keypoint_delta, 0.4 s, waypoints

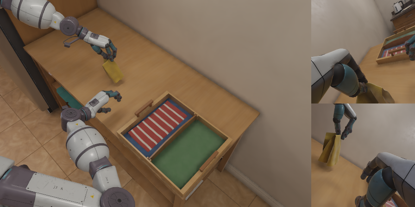R -231 1026 746, 40 82 40, 58 -57 58, 50, tips 21 23 153, 30 93 155, 6 94 154. L -250 935 979, 34 94 -6, -92 35 16, 0, tips 18 -47 154, 27 -63 155, 5 -62 155. Base. Camera 1114, -1 81 59, 100 1 0

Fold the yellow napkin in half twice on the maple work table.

R500500500497502498503497503t500500500i500499500m500500500 L478514522542482482538475480t506472490i502519493m501509495 B500500500
